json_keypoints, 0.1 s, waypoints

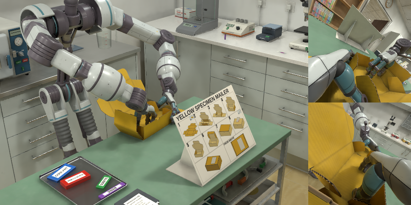R 620 -36 904, -16 -1 -99, -16 99 2, 73, tips 22 12 153, 30 105 155, 7 105 153. L 588 102 907, -1 -93 -37, -100 2 -1, 119, tips 21 37 136, 30 -153 136, 6 -154 137. Base. Camera 1962 -1328 1905, -63 65 -42, 72 69 -2
{"right": {"points": [639.6, -35.7, 1022.3, 627.7, -82.2, 902.9, 612.4, 9.5, 904.9], "thumb": [21.8, 11.6, 153.1], "index": [29.9, 105.2, 154.7], "middle": [6.6, 104.8, 153.3]}, "left": {"points": [589.3, 213.2, 951.5, 518.4, 103.1, 905.8, 657.3, 100.6, 907.8], "thumb": [21.5, 37.2, 135.8], "index": [30.2, -153.1, 136.4], "middle": [6.0, -154.2, 136.5]}, "base": [0.0, 0.0, 0.000]}

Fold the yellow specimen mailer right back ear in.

{"right": {"points": [640.2, -36.9, 1014.9, 627.2, -84.1, 895.9, 612.3, 7.5, 897.4], "thumb": [21.6, 11.1, 153.2], "index": [29.8, 103.7, 154.7], "middle": [5.8, 104.8, 154.5]}, "left": {"points": [593.2, 213.3, 952.5, 524.2, 101.8, 907.6, 663.1, 101.9, 908.5], "thumb": [21.9, 28.3, 142.0], "index": [29.5, -146.7, 140.5], "middle": [6.0, -149.7, 138.7]}, "base": [0.1, 0.1, 0.000]}
